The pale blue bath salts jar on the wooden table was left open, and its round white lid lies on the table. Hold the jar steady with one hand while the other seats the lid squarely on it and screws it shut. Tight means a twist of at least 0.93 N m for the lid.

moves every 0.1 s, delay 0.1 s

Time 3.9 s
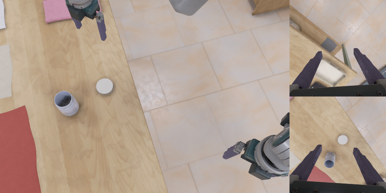C570 R458673365500600500588500452080e455630418 L561666264500600500588500452080e600606303

hold
R499500499500498500500 L498500502501499501500
R498499497500495500500e495495498 L496501504503496502500
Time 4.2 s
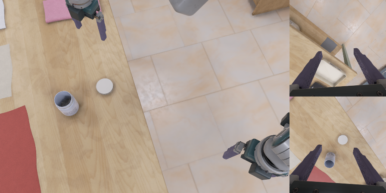C570 R458673365500600500588500452080e455630418 L561666264500600500588500452080e600606303

R495498494500489500500e488488495 L490503510506492504500
R492497491501481500500e483482492 L482504517510487506500
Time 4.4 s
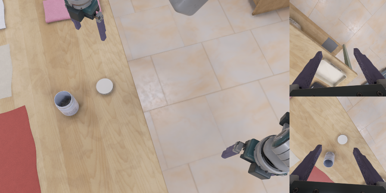C570 R458673364500600500590500456080e454629418 L560666265498600503589503455080e600606303

R488496486501473500500e480478487 L474505525515481508500
R486495481501467499500e480477482 L468505529519476511500
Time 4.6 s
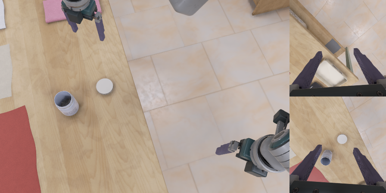C570 R456672362500600501595501470080e451626417 L556667269493599510593510465080e599607303

R483495479501463499500e484481479 L464506533521472513500
R483494479501461500500 L462505533522471513500
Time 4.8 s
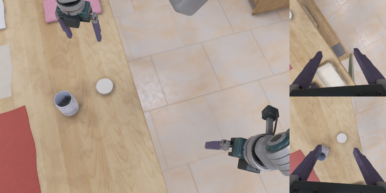C570 R453671358500600502600500494080e447621413 L549668275482596521596521484080e597609303

R482494479501460500500 L460505534523471513500
R482493478501459501500 L460505533523471514500
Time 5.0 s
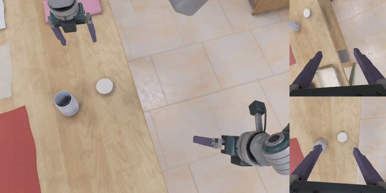C570 R450670354499600503598500521080e445619409 L541669281469590530595530507080e597612304

R482493478501459501500 L460505533522471514500
R482494478501459501500 L461505532522471514500
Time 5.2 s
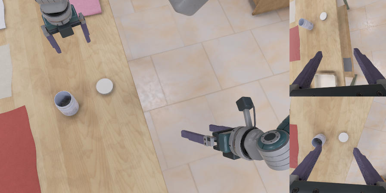C570 R446669350498600504588500547080e444618404 L533670288454581536588536531080e598616306

R482494478500460501500 L461503530522471514500
R482494478500459502500 L461503528523470514500
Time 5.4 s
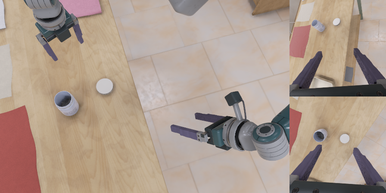C570 R443668345497600504572499569080e444617399 L525671294440571537576537553080e600621310

R483494478500460502500 L462502527522471514500
R483494478500459502500 L462502528522471514500
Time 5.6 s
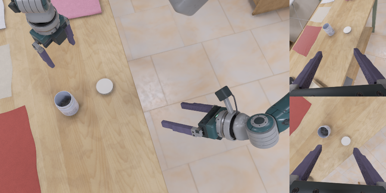C570 R439667341495600503550500587080e444615395 L517672300427559533560533573080e602626314

R483493478500460502500 L463503527522471514500e507523530
R482494478500460502500 L464504526522471513500e502523533
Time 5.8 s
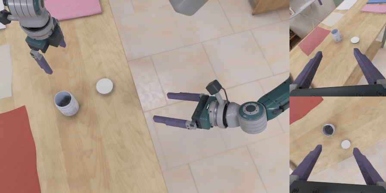C570 R436665337494600502525500597080e444613392 L510672305416548526541526587080e604631320

R484494479500464502500 L467504523519474512500e497523533
R487495483499470501500 L473503519516478510500e494520530
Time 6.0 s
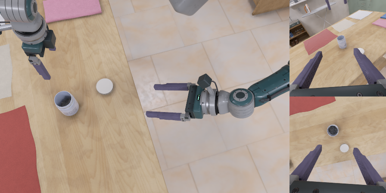C570 R432664333492600500498500600080e444611388 L503673310408537515521514597080e605635326

R491497487499477501500 L480502513512484508500
R493498492499485501500 L487501509508489505500
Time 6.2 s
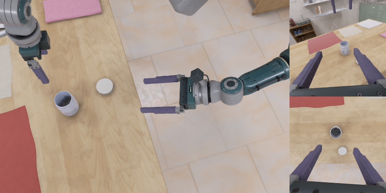C570 R430663329492600498479500598080e444610385 L498673314405530505506505600080e603639332

R496499495499492501500 L493501504504494503500
hold
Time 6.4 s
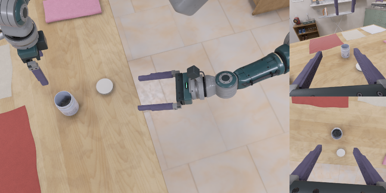C570 R429663328492600497470500595080e445609384 L495674315404526500500500600080e602642336

L500500500
hold
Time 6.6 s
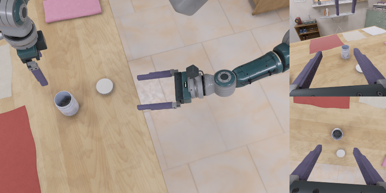C570 R429663328491600497468500595080e445609384 L495674315403526499499500600080e602642337

hold
R500501500
R500503500e500503499 L500503500e500503499
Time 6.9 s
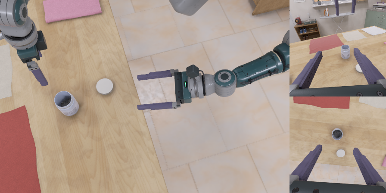C570 R429663328491600497469500595080e445609384 L495674315403526499499500600080e602642337

R500508500e500508499 L500508500e500508499
R500514500e500514499 L500515500e500514499
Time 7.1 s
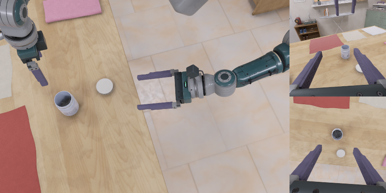C570 R429663328491600497469500595080e445609384 L495674315403526499499500600080e602642337

R500520500e500519499 L500520500e500519500
R500524500e501523499 L500524500e499523502
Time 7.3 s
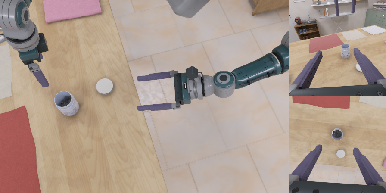C570 R429666328491600497469500595080e445612384 L495677315403526499499500600080e602645337

R501527500e501525499 L500527500e498525504
R501527500e501524500 L500527500e498525504
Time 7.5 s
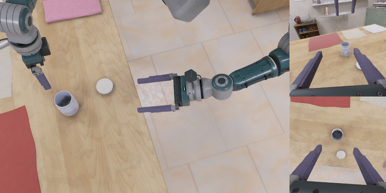C570 R429671328491600497469500595080e445616384 L495681315403526499499500600080e602649337

R500524500e500522500 L500525500e499523502
R499521500e500521500 L500522500e501521499
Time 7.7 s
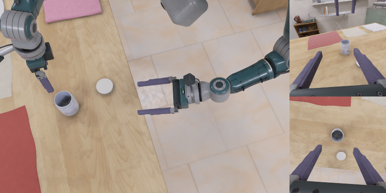C570 R429675328491600497469500595080e445621384 L495686315403526499499500600080e601655338

R500521500e500521499 L500521500e501521499
R500521500e500521499 L500520500e501521499
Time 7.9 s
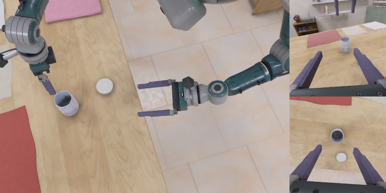C570 R429681328491600497469500595080e445625384 L495692315403526499499500600080e601659338

R500522500e500521499 L500522500e500522501
R500521500e500521499 L500522500e501522500
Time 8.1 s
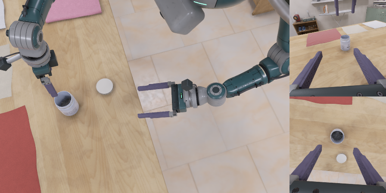C570 R429684328491600497469500595080e445630384 L495695315403526499499500600080e601663338

R500522500e500522499 L500522500e500522500
R500521500e500522499 L500521500e501522499
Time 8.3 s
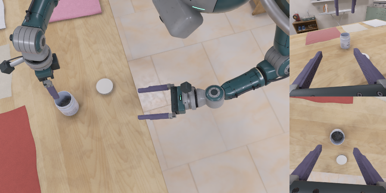C570 R429689328491600497469500595080e445634384 L495700315403526499499500600080e601668338

R500522500e500522499 L500522500e501522500
R500522500e500522499 L500522500e501522500
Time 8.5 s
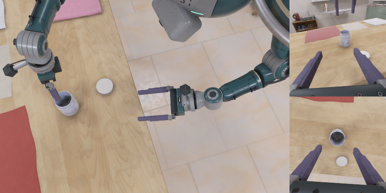C570 R429693328491600497469500595080e445638384 L495703315403526499499500600080e601672338

R500522500e500522500 L500522500e500522500
R500521500e500522499 L500521500e501522500
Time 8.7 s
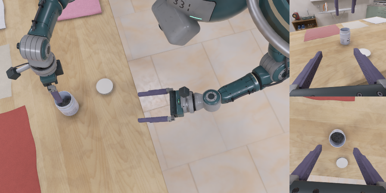C570 R429698328491600497469500595080e445643384 L495709315403526499499500600080e601676338

R500523500e500523499 L500523500e500523500
R500523500e500523499 L500524500e500523500
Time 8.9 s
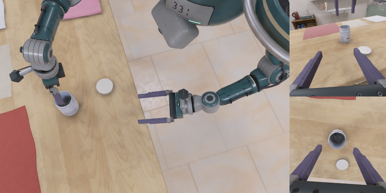C570 R429703328491600497469500595080e445647384 L495713315403526499499500600080e601681338

R500523500e500523499 L500523500e500523500
R500521500e500522499 L500521500e501522499
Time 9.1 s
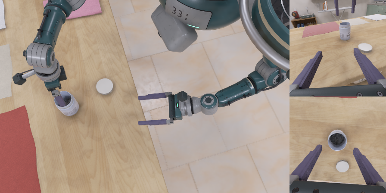C570 R429707328491600497469500595080e445652384 L495718315403526499499500600080e601685338

R500518500e499520499 L500518500e503520496
R500512500e499516499 L500513499e504516495
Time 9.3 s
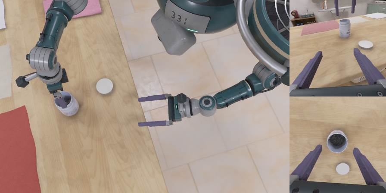C570 R429712328491600497469500595080e445656384 L495722316403526499499500600080e601690338

R500506500 L500507500
R500502500
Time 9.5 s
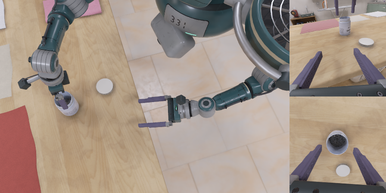C570 R429714328491600497469500595080e445660384 L495725315403526499499500600080e602694337

L500500500
hold
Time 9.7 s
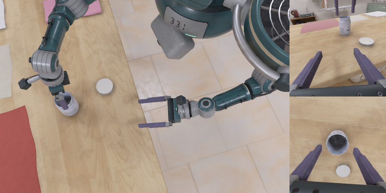C570 R429714328491600496469501595080e445661384 L495726315403526499499500600080e602694337

hold
hold
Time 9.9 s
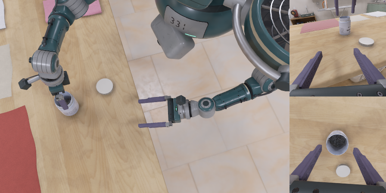C570 R429715328491600497469501595080e445661384 L495726315403526499499500600080e602694337

R500505499
R499511498
R498521497
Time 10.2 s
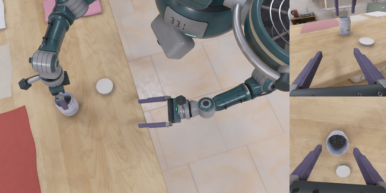C570 R429715328491600497469501595080e445661384 L495726315403526499499500600080e602694337

R497529497
R497534498
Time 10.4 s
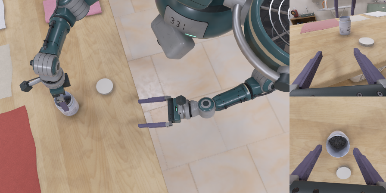C570 R428719327492600497469500595080e446662383 L495726315403526499499500600080e602694337

R497534499
R498527500
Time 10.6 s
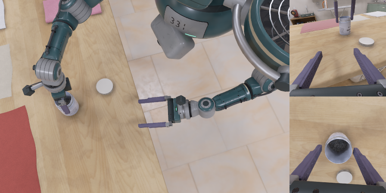C570 R428726327492600497469500595080e447664382 L495726315403526499499500600080e602694337

R498519500
R499509500
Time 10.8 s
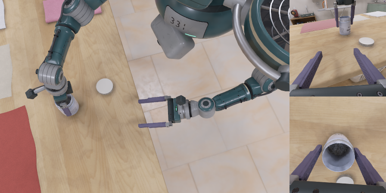C570 R427732327492600497469500595080e448666381 L495726315403526499499500600080e602694337

hold
hold
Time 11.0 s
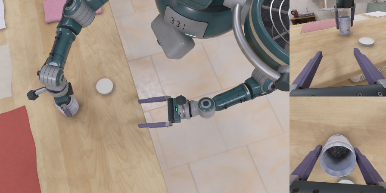C570 R427734327492600497469500595080e449667381 L495726315403526499499500600080e602694337

R499500500500500500472
hold
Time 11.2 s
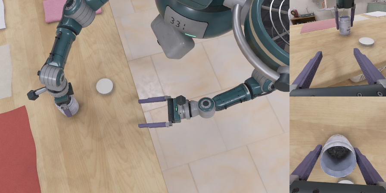C570 R427734327491600497469500595080e449667381 L495726315403526499499500600080e602694337

hold
hold
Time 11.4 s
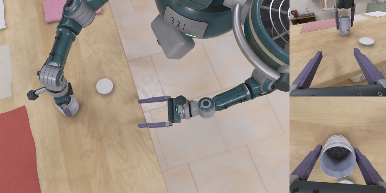C570 R427734327492600497469500595080e449667381 L495726315403526499499500600080e602694337

hold
hold
